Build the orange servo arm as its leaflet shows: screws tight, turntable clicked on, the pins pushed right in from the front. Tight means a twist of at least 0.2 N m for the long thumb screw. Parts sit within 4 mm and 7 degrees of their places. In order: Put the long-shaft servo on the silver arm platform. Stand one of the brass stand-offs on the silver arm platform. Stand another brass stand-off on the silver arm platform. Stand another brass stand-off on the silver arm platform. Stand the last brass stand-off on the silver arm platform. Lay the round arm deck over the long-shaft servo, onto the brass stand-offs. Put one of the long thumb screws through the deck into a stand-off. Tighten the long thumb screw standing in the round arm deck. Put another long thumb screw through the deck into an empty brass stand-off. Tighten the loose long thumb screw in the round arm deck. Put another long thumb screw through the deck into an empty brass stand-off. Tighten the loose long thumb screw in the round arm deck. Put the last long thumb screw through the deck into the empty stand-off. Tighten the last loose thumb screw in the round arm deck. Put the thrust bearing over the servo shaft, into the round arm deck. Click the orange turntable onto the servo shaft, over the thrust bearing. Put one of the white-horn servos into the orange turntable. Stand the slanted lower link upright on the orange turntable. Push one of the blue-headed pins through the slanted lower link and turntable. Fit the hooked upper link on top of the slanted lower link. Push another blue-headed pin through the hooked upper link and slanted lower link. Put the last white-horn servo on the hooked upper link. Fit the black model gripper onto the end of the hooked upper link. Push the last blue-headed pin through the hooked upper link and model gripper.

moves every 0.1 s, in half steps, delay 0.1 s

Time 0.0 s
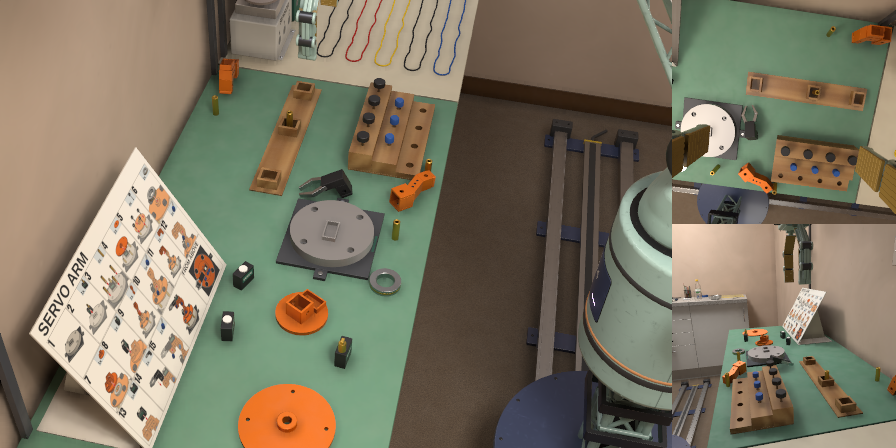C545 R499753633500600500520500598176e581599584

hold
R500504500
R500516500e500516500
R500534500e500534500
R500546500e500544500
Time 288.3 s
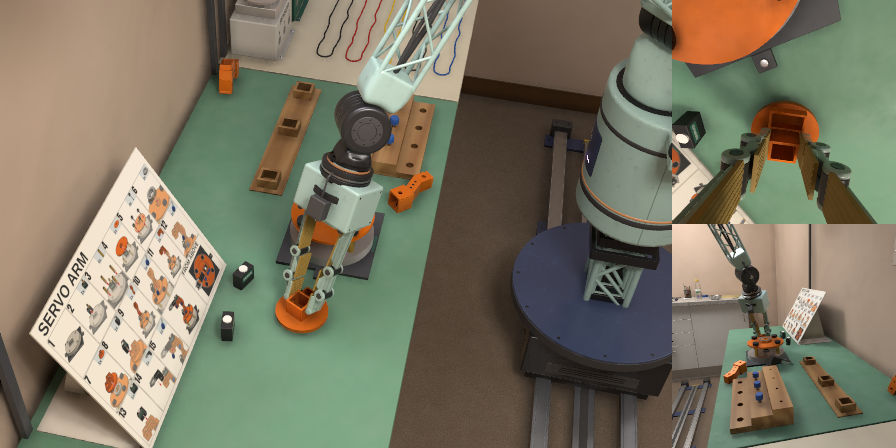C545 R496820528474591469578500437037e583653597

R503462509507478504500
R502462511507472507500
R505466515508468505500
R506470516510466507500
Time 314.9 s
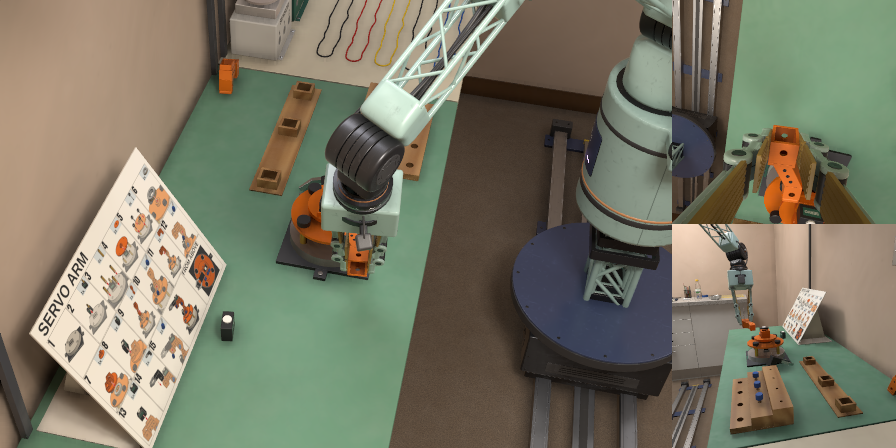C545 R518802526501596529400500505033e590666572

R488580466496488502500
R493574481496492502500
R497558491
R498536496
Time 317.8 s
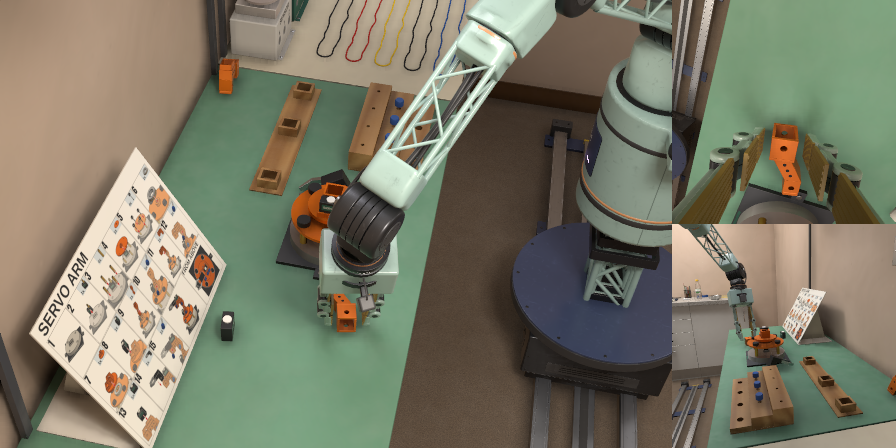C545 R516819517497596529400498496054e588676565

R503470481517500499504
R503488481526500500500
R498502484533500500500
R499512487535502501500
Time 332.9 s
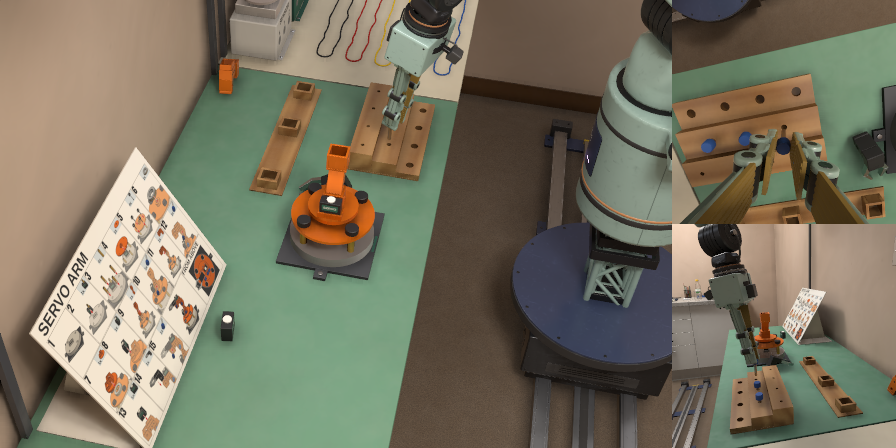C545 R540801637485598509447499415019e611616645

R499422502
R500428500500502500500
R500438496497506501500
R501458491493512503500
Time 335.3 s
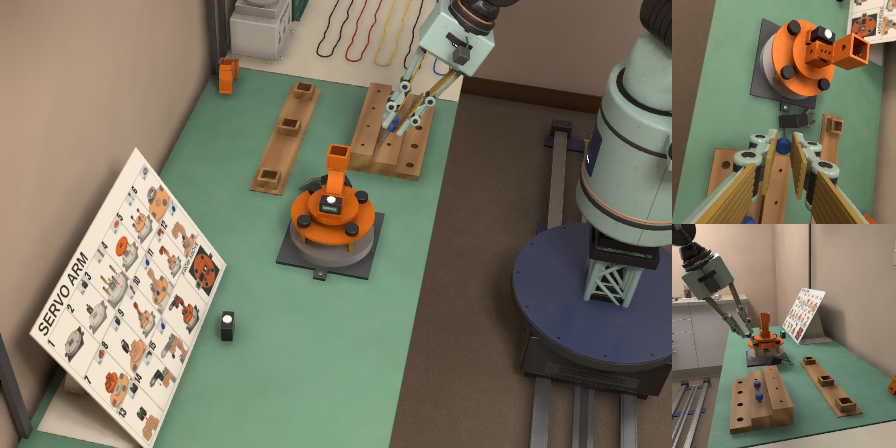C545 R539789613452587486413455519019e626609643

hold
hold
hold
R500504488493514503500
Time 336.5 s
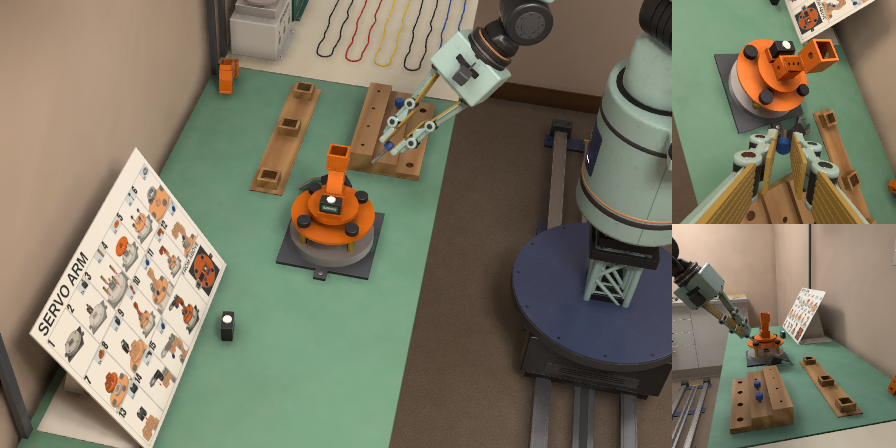C545 R538793601436577491438456565019e620615626

R498514466483530515500
R498514466483528515500
R499512464482528517500
R498510466484528518500
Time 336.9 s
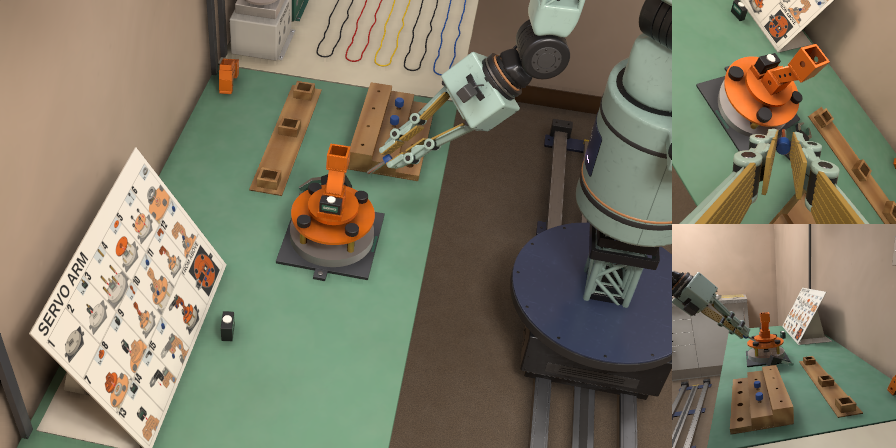C545 R538796593427568497460461583019e617622610

R498512466483526520500
R501512465483526522500
R501512462483526522500
R498514463484524525500
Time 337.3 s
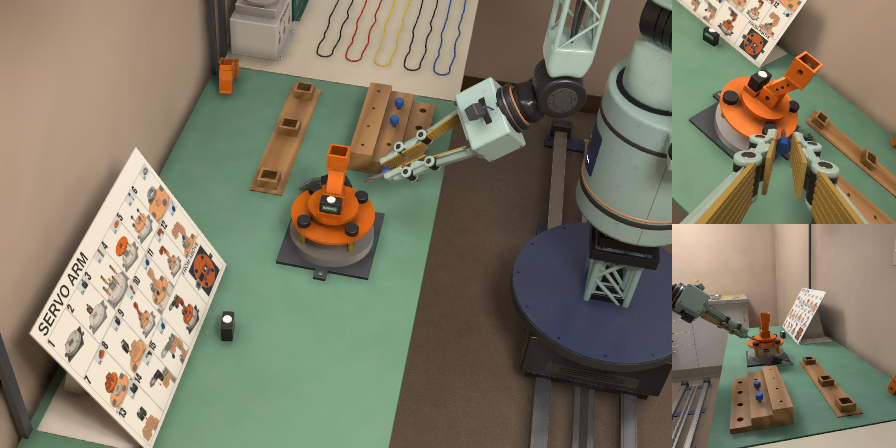C545 R538798586418557504482469593019e615632591

R496514466484522525500
R498514466484520528500
R500514467483520530500
R501514465483520530500
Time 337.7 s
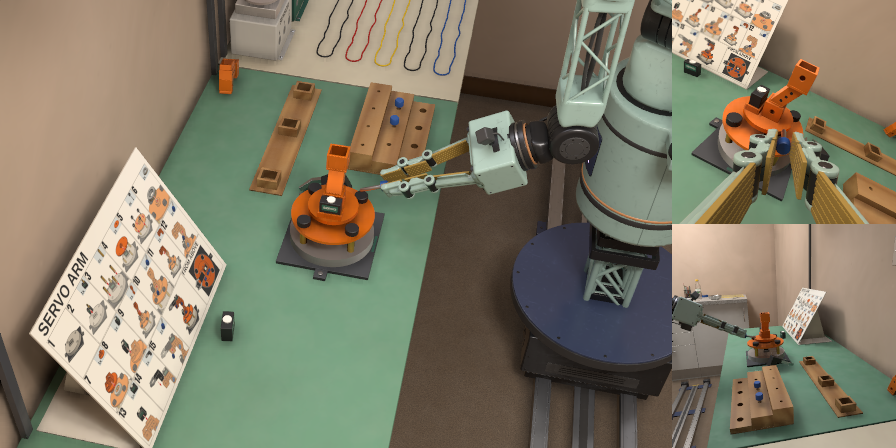C545 R537801578410542511503480598019e614647571

R502512468485518531500
R498510470485516531500
R491510473484512528500
R484508480488508523500
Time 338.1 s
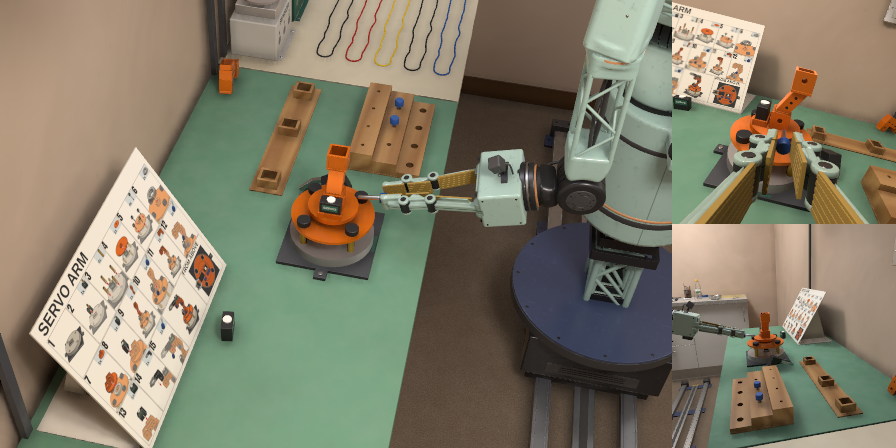C545 R536803572405525519518494598019e615664554

R480506490491506518500
R479504499
R484502502500500504500
R490502501
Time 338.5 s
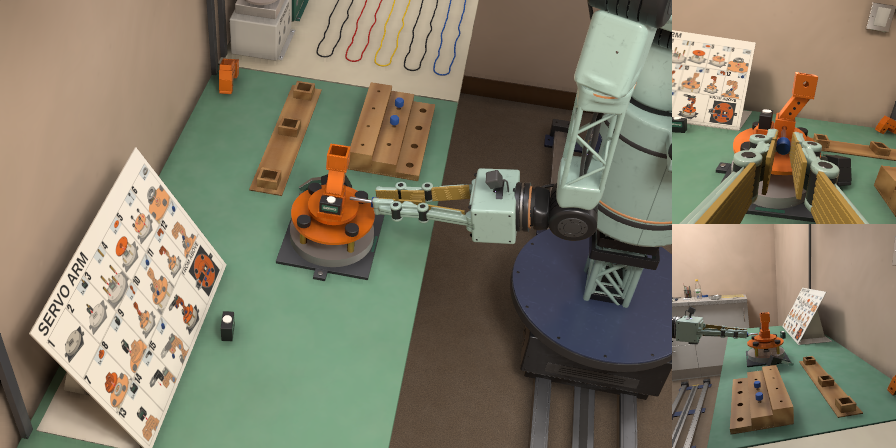C545 R532804571404517521521500598019e612671550

hold
hold
R499498502499500497500
R494496501
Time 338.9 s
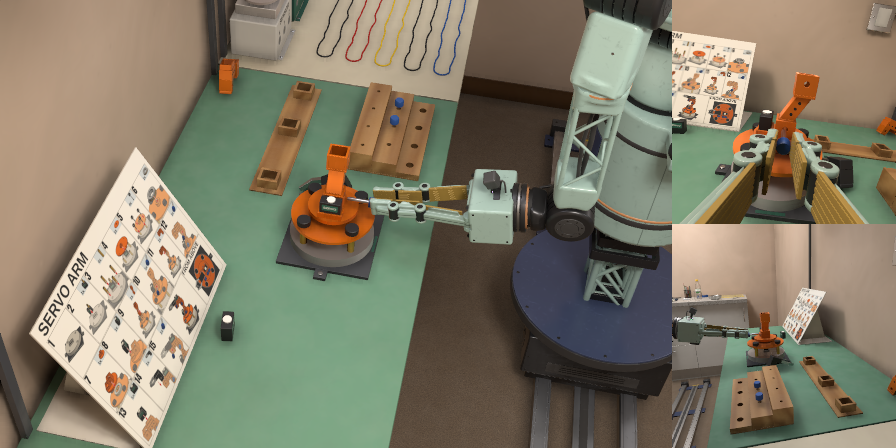C545 R532804571404517521521500598019e611671550

R491496503498500496500
R491498503
R491498503499498497500
R492500502
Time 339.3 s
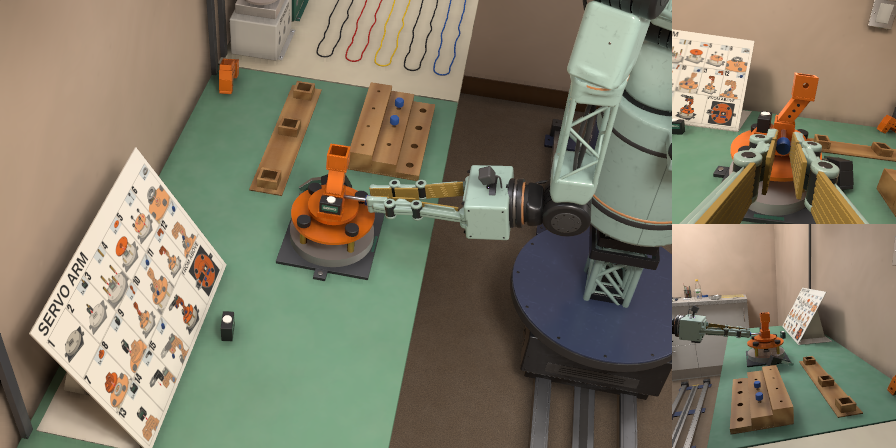C545 R530803571404520520521500598019e610669553

R492498502
hold
R497498501
hold
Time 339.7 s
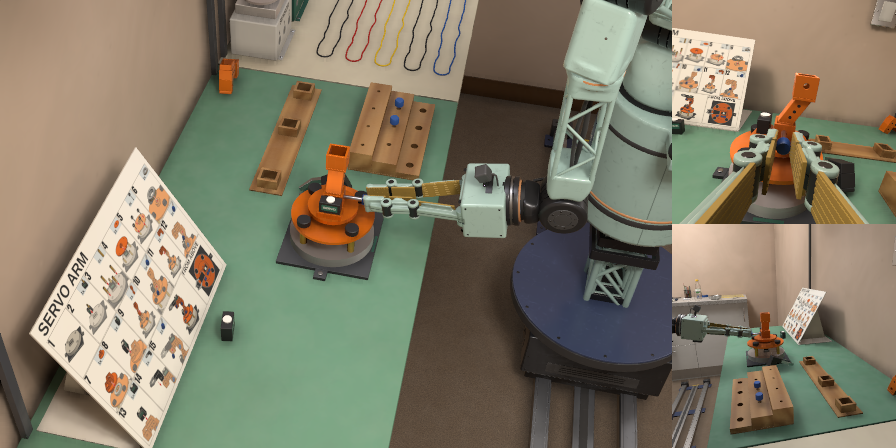C545 R529803572404520520520500598019e609668554

hold
hold
R494500501
R489502502
R483502504
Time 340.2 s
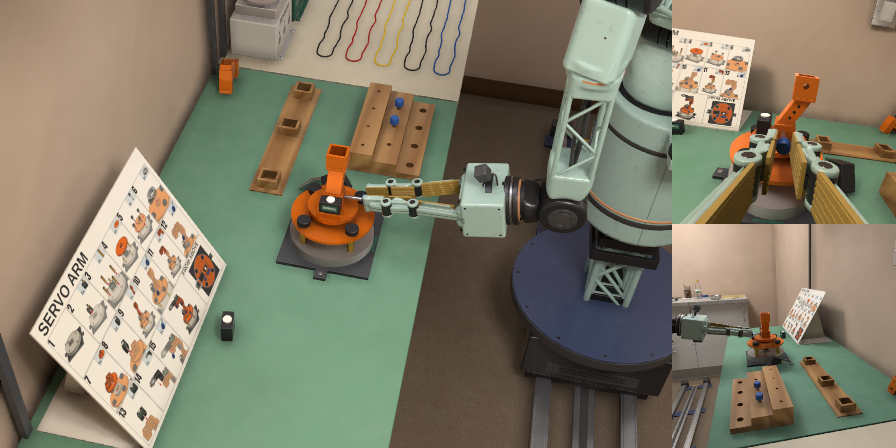C545 R528803572404520520521500598019e608668555

R478502505
R477500506
R478500505
R481500504
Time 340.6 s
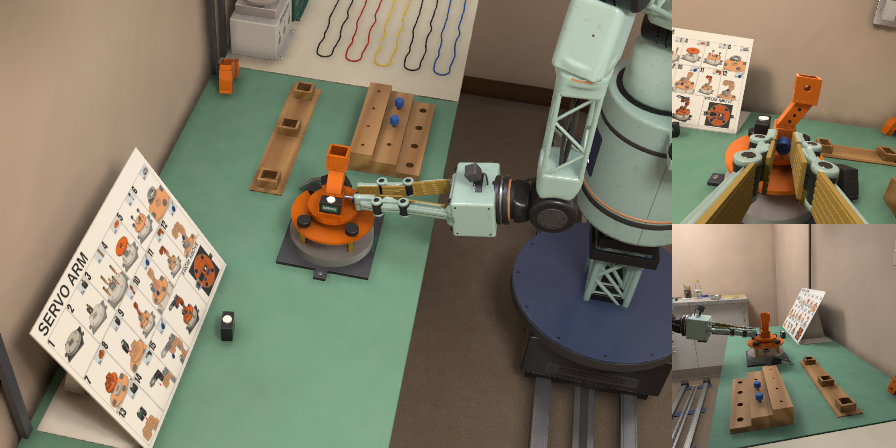C545 R523803573404520520521500598019e604669557

R482500503
R486500503
R489500502
hold
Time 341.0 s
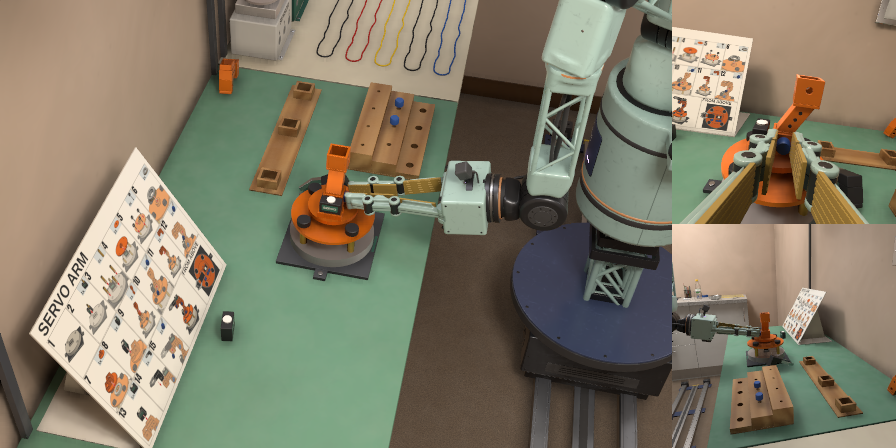C545 R520804574404520520520500598019e602669559

hold
hold
R494500501500500500514
R494500501500500500510
hold
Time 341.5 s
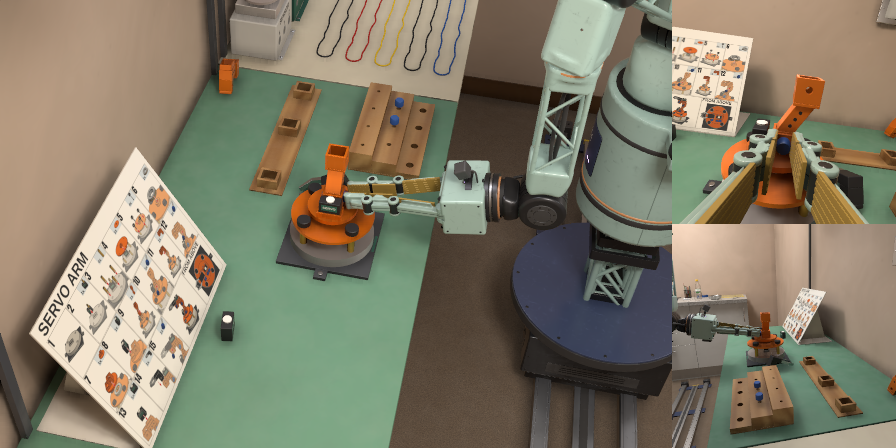C545 R520803574404520520521500598022e602668559

hold
R504498500
R513496499
R527494496
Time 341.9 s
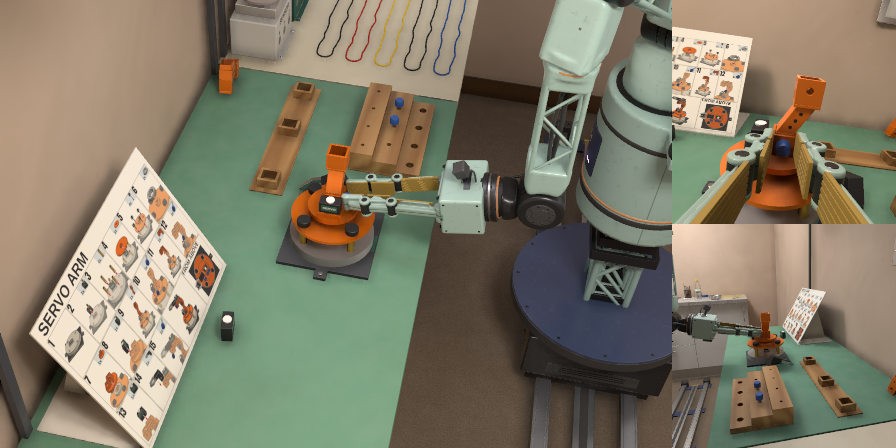C545 R520803574404520520520500598029e603668559

R542492494
R557488489
R568484487
R572484484
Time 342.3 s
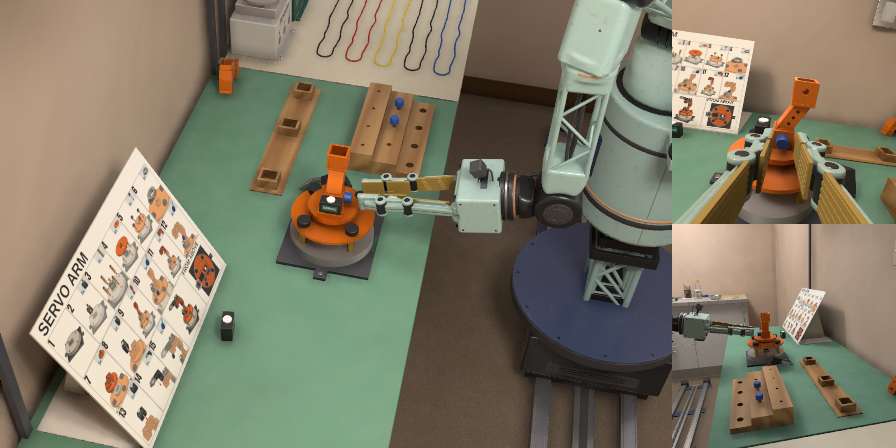C545 R530801572404520519520501598029e612665554

R571486486
R557490489497504498500
R539492499492504495500
R516496513483504489524
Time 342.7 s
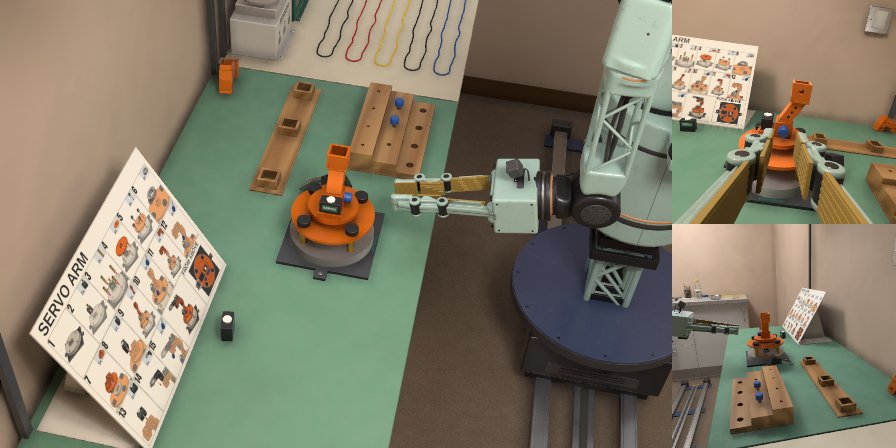C545 R544798569404522519520502598029e624661551

R492502523476504485500
R475504531471506482500
R467504536469506478500
R466502538469506478500
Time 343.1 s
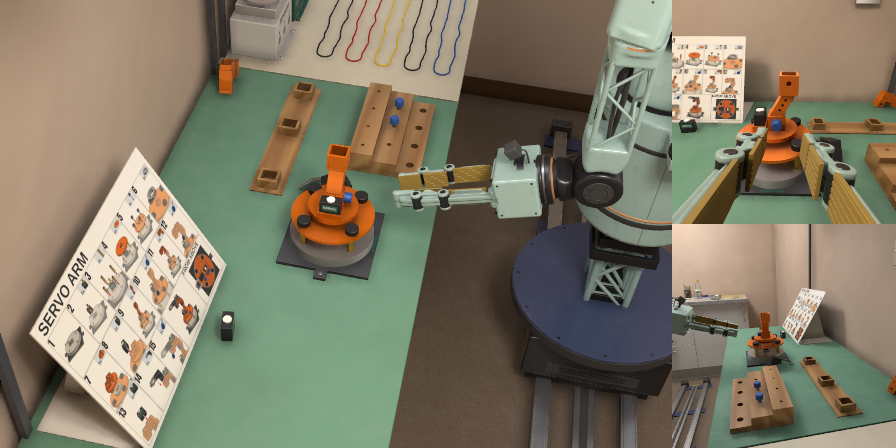C545 R542798575408534517525518595053e620650564

R465502539468506479500
R466502538468508479500
R465502539468508479500
R462500540468508479500
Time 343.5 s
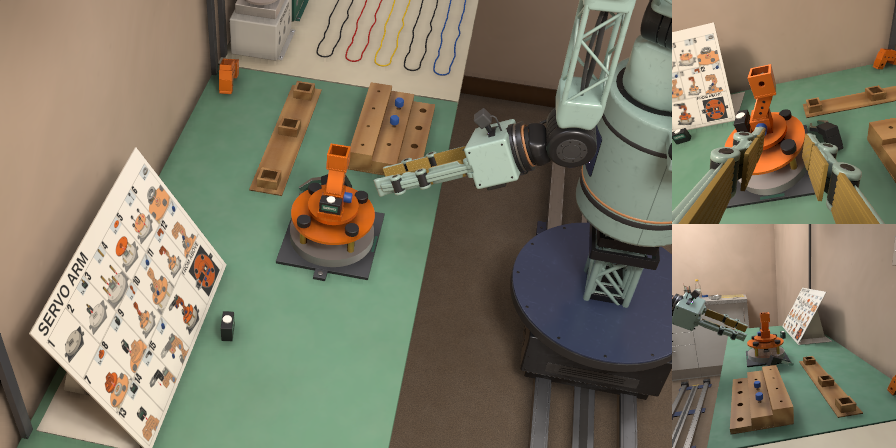C545 R534799583414550513534536587053e613638584

R461500542469510478500
R460500543469510478500
R459502545468510479500
R457504548468510479500
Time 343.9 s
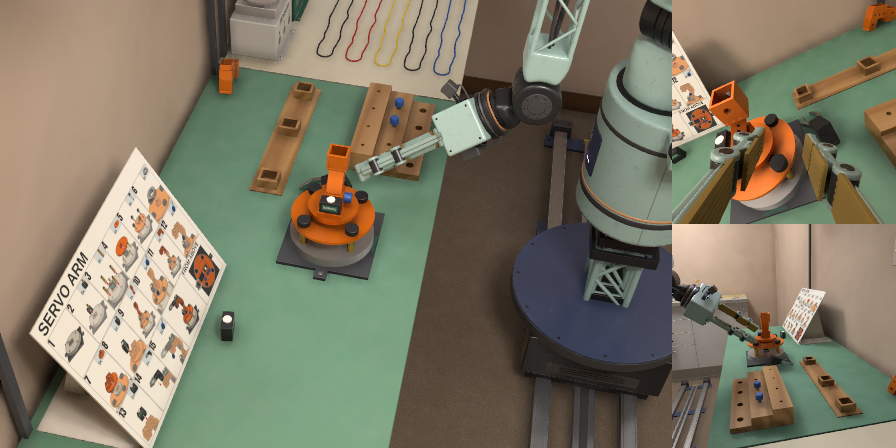C545 R525799592423564506546549574053e608629605

R456504546471512479500
R465504537479510481500
R484502518489504491500
R498500503497500498500
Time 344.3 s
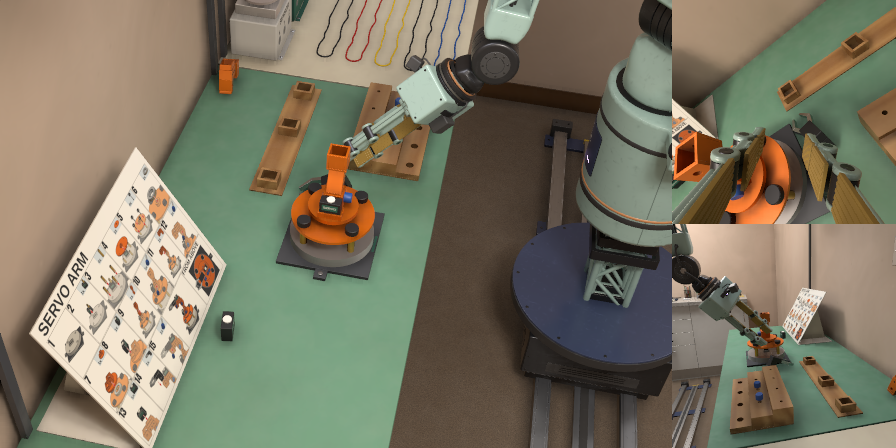C545 R517800601432574499559554560053e605625619

hold
R501500498
hold
hold
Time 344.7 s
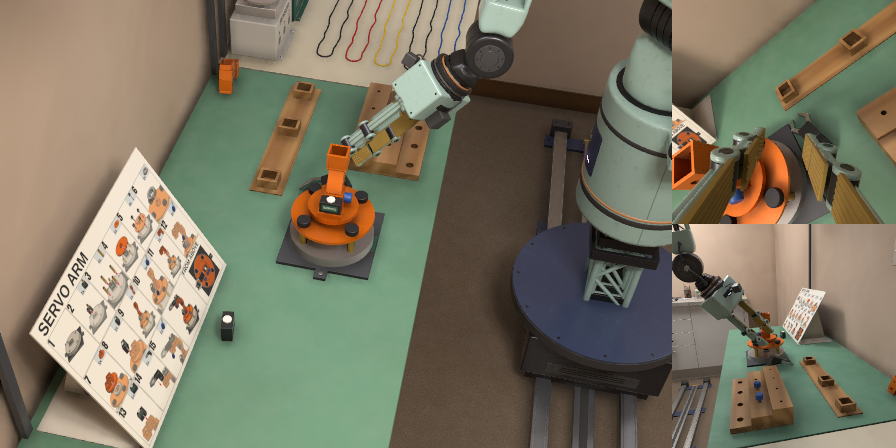C545 R518800601432574499559555560053e605625619

R499500497
hold
hold
hold
R478502524489506491500
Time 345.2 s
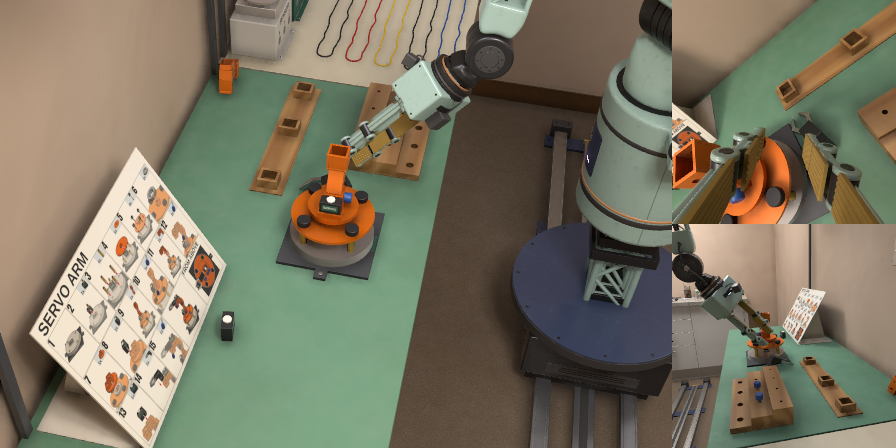C545 R517800600432574499559555560053e605625619

R455506547477512480500
R441506566474514474500
R443502563479512474500
R453500555485510479500
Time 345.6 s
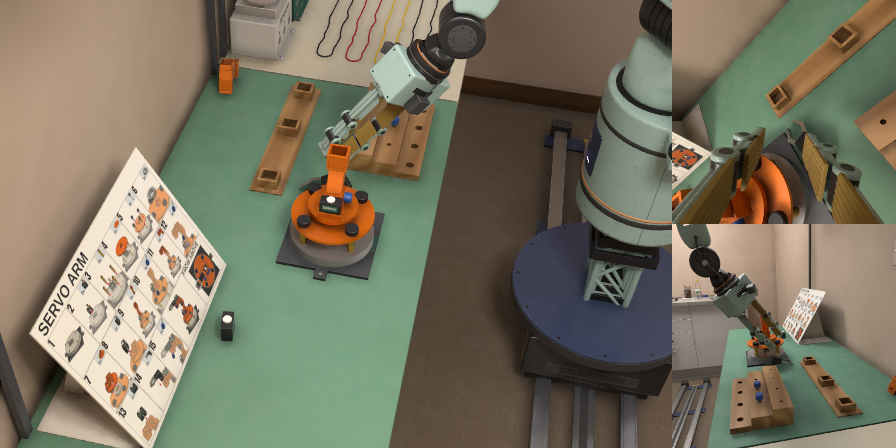C545 R508802610443582493571553547053e600624635

R464502541491506485500
R471502534496506488500
R471504531496506488500
R467502533496506488500
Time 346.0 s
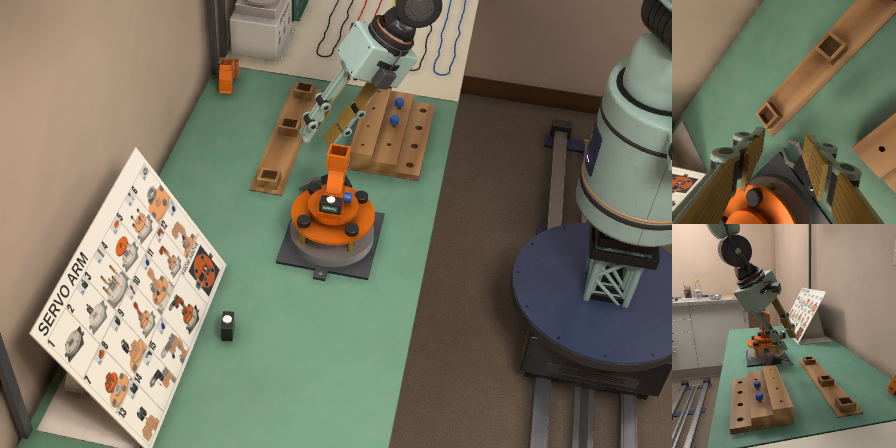C545 R500802619453588491579546539053e596625643

R453506555497508482500
R435512572502512475500
R427514579510512473500
R430510576519512474500
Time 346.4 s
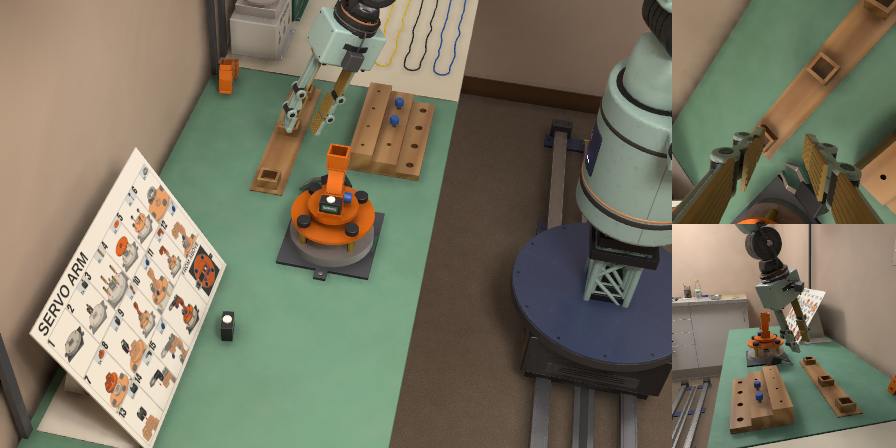C545 R489804632467594493588533533053e586632650

R433508574524514477500
R434510569529516481500
R439510565535516487500
R441510562537514491500
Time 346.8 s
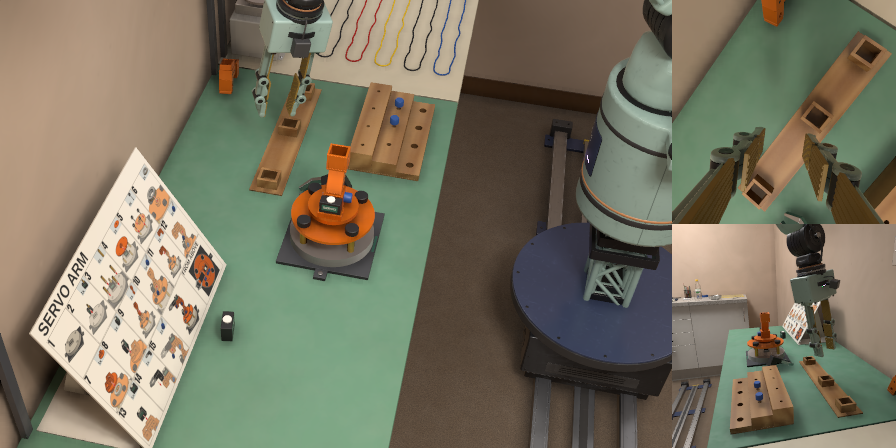C545 R475806648486598510595511528053e572644650

R445508555538514493500
R448506552539514494500
R452508548542514498500
R455508545542514501500
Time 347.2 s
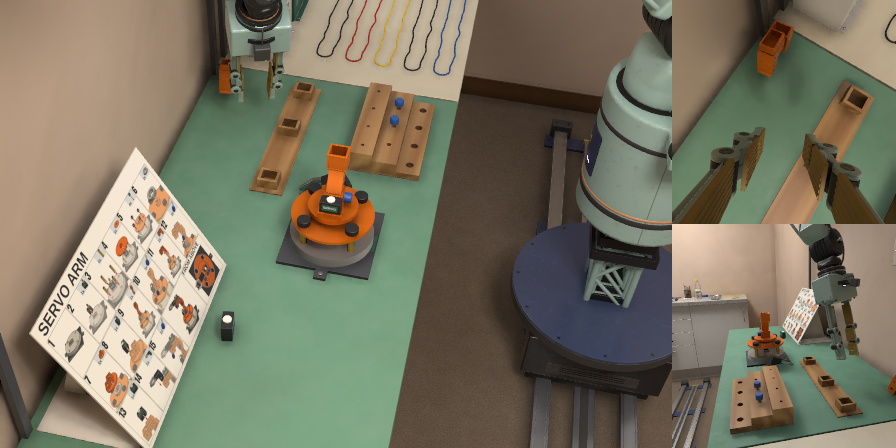C545 R463807661496594535598498519053e559659645

R457508541541514503500
R458504539540514504500
R459504538540514504500
R460502536541514507500
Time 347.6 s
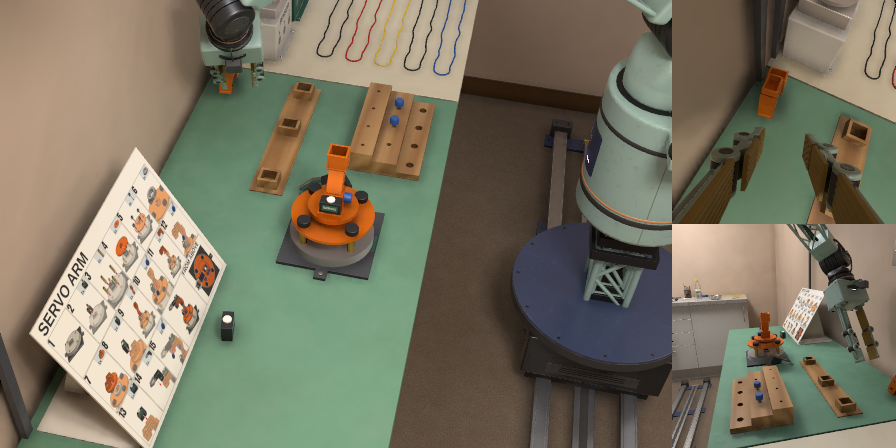C545 R454807671502581558600494505053e548676639

R466506530537512509500
R474506526531508508500
R481504519525504506500
R489504510517502504500
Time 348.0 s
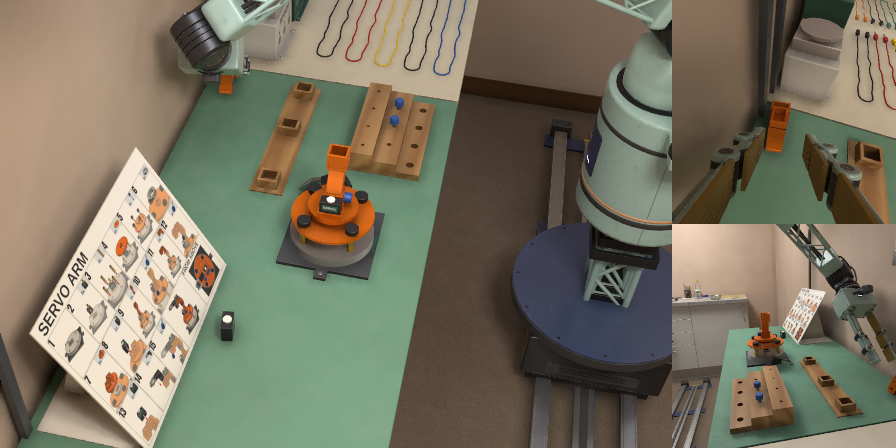C545 R447808678505567574600498495053e541690636

R496504500509500504500
hold
hold
hold
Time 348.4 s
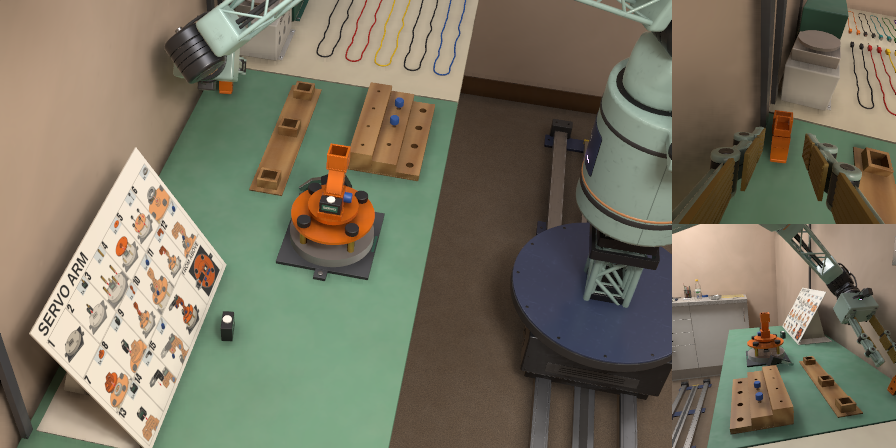C545 R446808679505563578600500494053e540692634

R500500500
hold
hold
R499500502
hold
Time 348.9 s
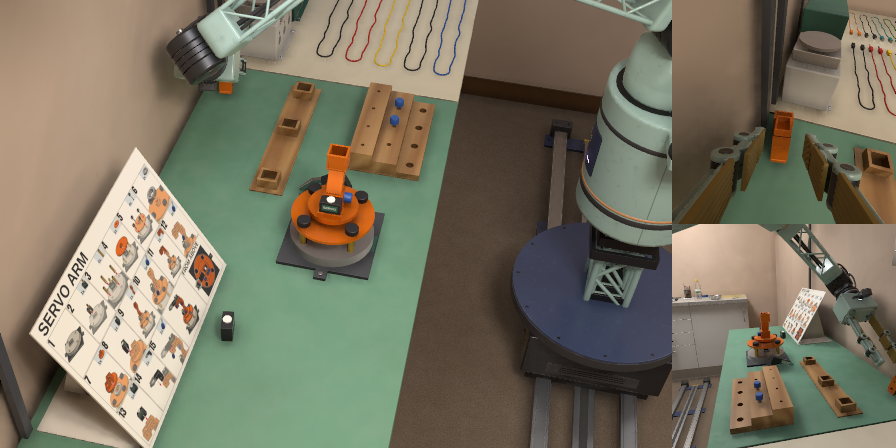C545 R446808679504563578600500494053e541692634

hold
hold
R502508508
R503516518
R500524529
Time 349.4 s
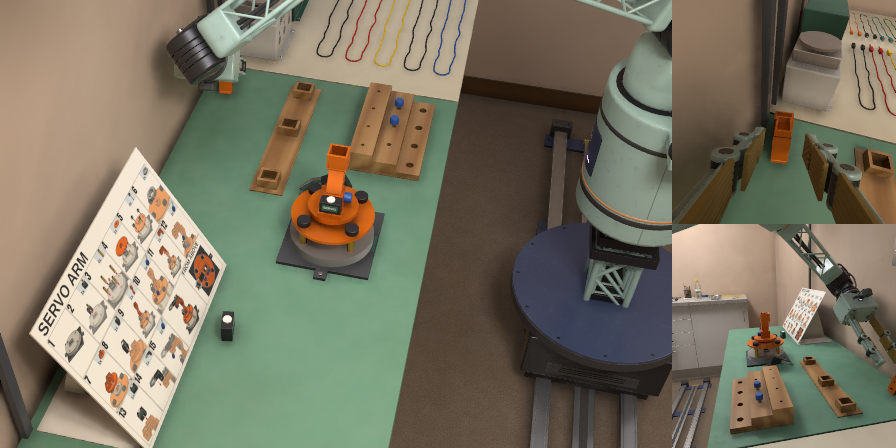C545 R447809680504563578600500494053e540692635

R502530534
R501532539500498500500
R501528539
R500518529
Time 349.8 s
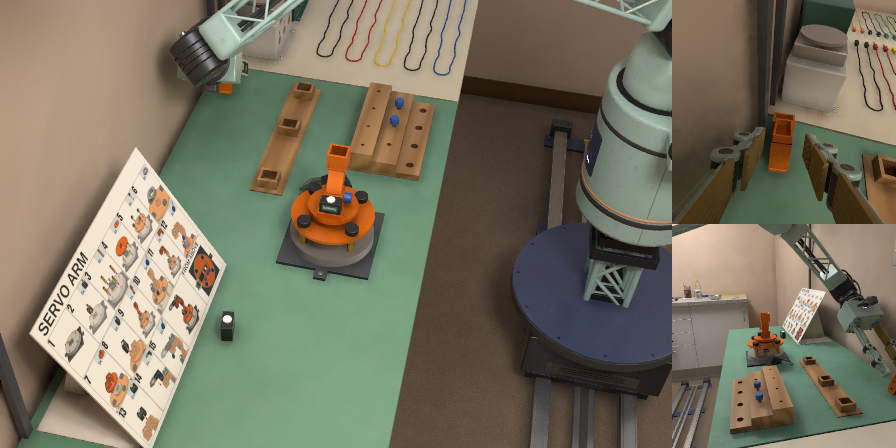C545 R447815688504562578600500494053e538695640

R499510516
R500502507
hold
hold
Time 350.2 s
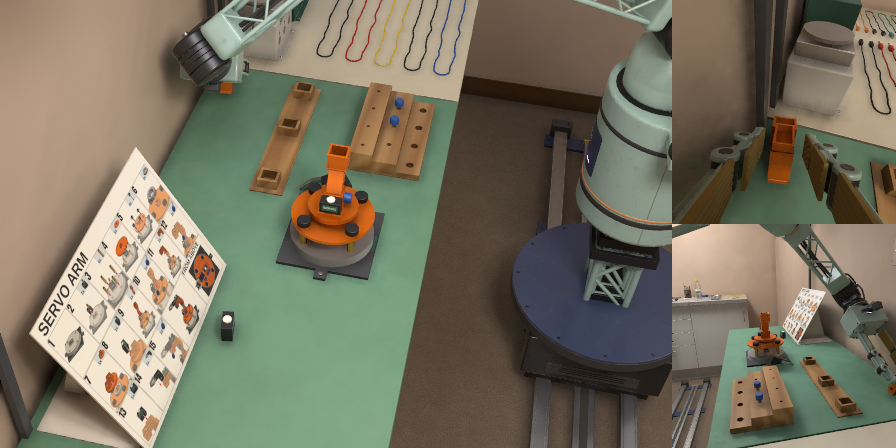C545 R447817692504563578600500495053e538695641

R500500500500500500464
hold
hold
hold
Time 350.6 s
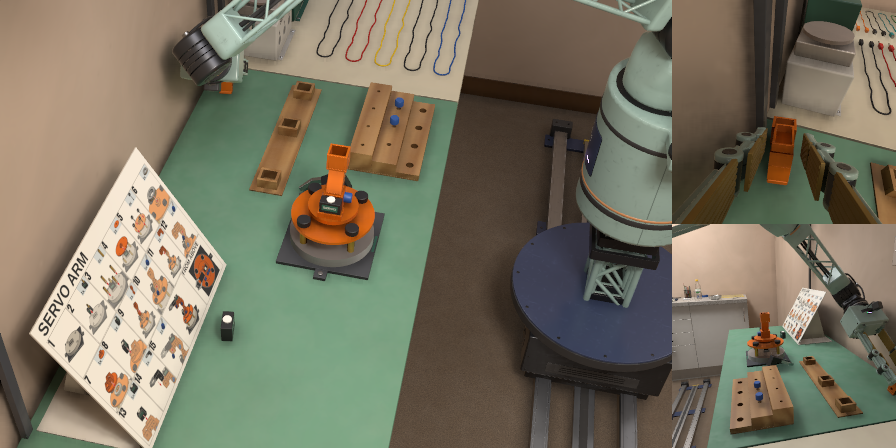C545 R447817692504563578600500495034e538695641

hold
hold
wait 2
R498494499
R499484497
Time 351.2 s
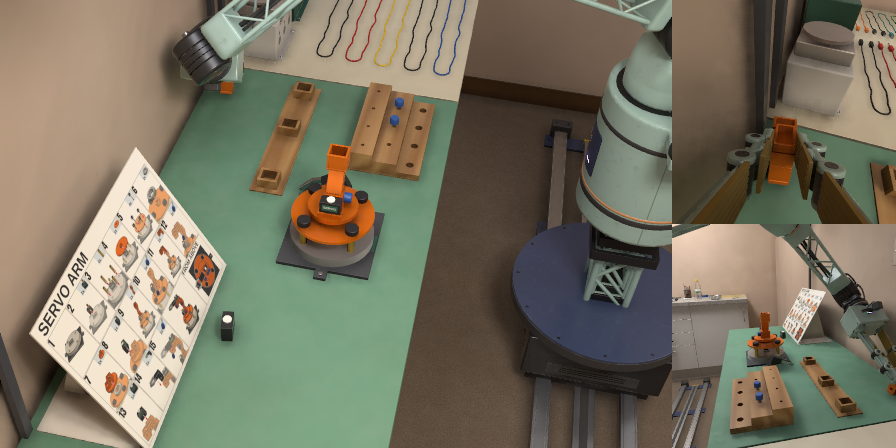C545 R447817692504563578600500495028e538695641

R503470495498496499500
R505460492498492496500
R511458483496486495500
R513462475494480491500
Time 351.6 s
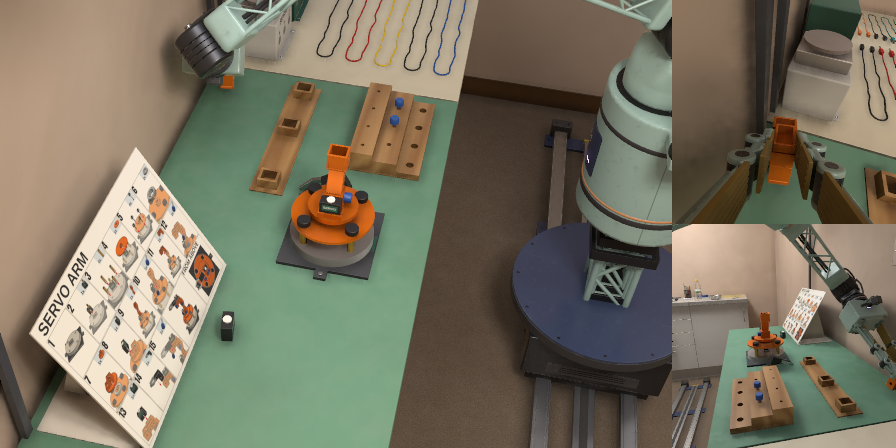C545 R447811690501564577600499499028e542686641

R519470467493472488500
R522478462491468487500
R525480461490468489500
R527480462489468488500
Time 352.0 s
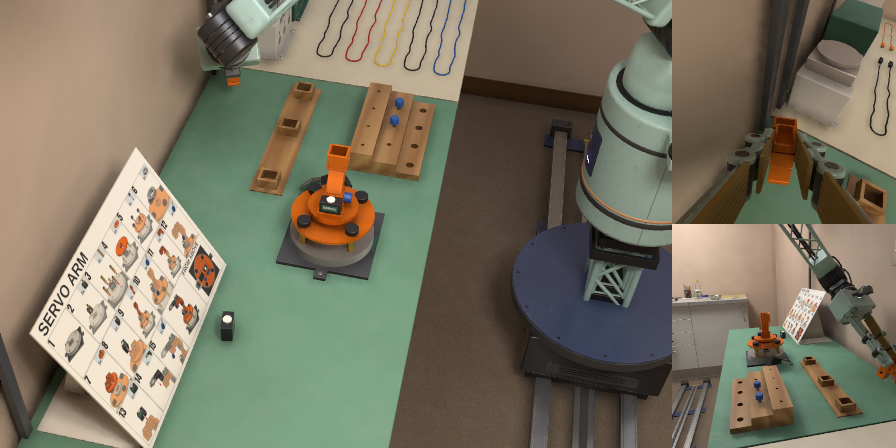C545 R452805683489567573597492522028e551671638

R525482461487468487500
R523480460489468488500
R519480460488466490500
R519478460489466491500
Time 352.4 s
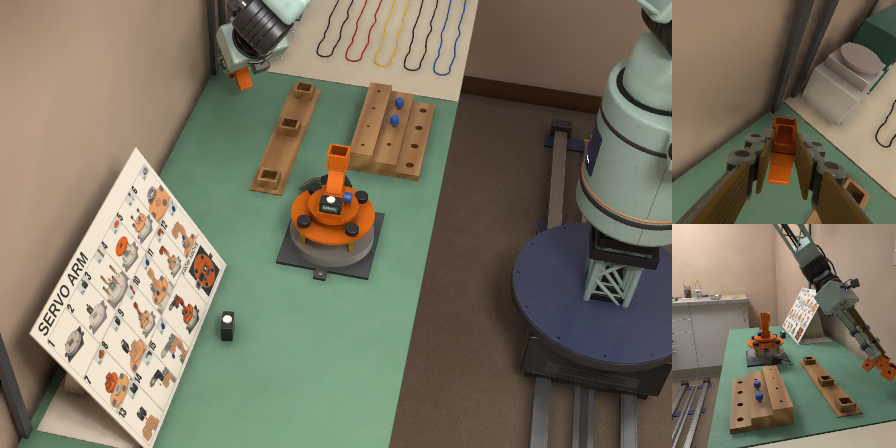C545 R457802674476573564587487547028e562656639

R522478459489468491500
R522478459489466491500
R523476460488466492500
R526476460487466494500
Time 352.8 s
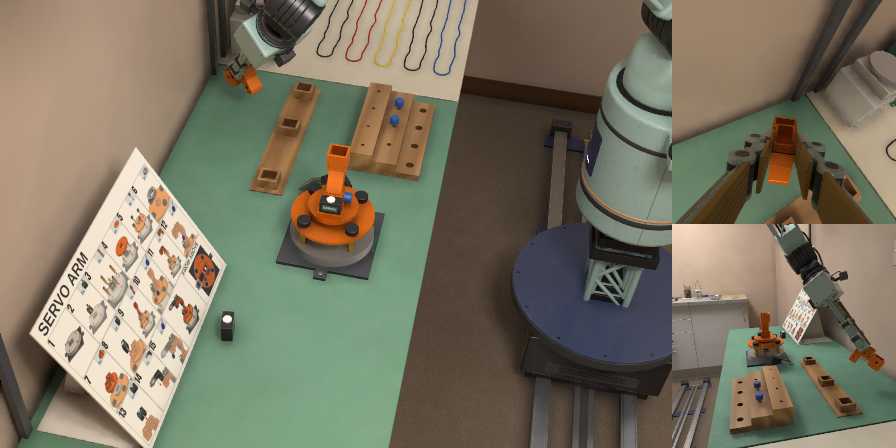C545 R461797665465579551571487570028e573644640

R526480460489464495500
R525482461490464493500
R523482460489466495500
R522478459489466495500
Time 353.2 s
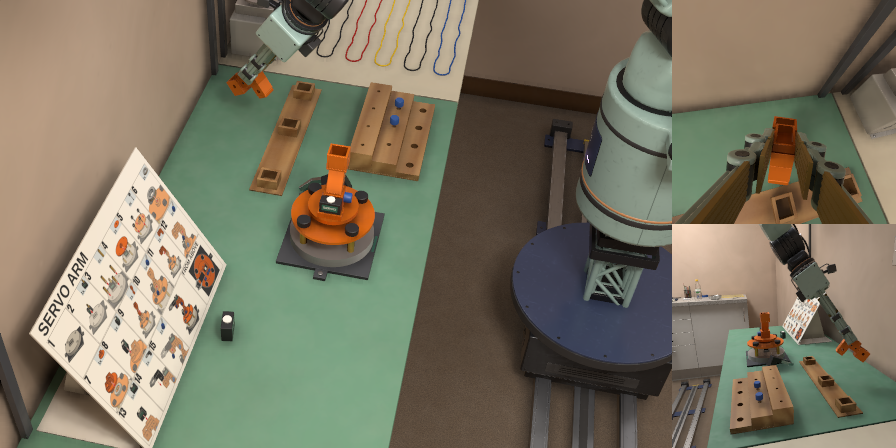C545 R467793656456583535549490587028e583634644

R523478457489464498500
R525478457489464498500
R526478455490464501500
R523482460490466501500
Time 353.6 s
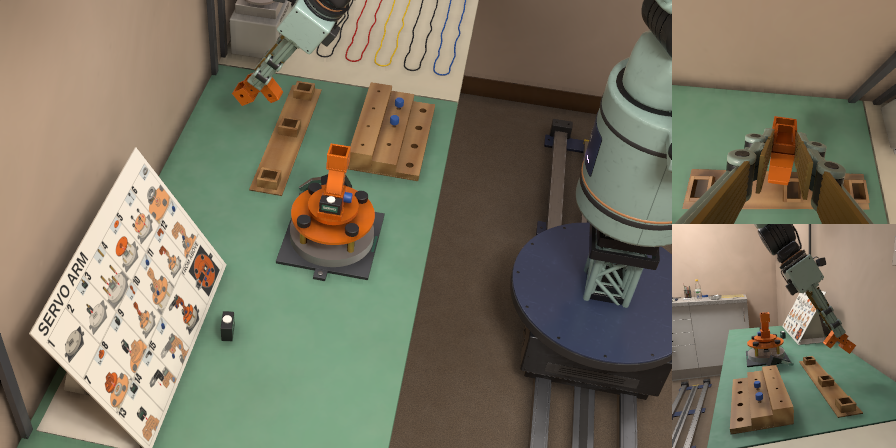C545 R472788646449585516524496597028e592627648

R515490476493478500500
hold
hold
hold
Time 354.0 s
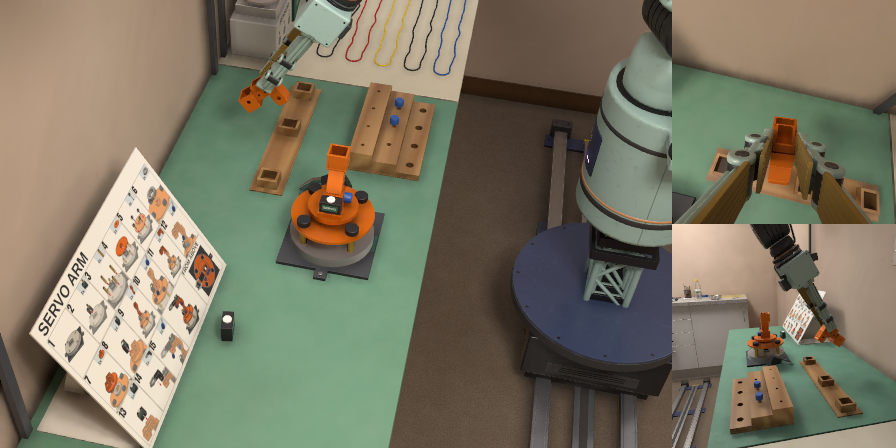C545 R475787642448585506511500599028e595625650

R507490485497488501500
R516484468493478503500
R520482465493476503500
R517492473495480504500
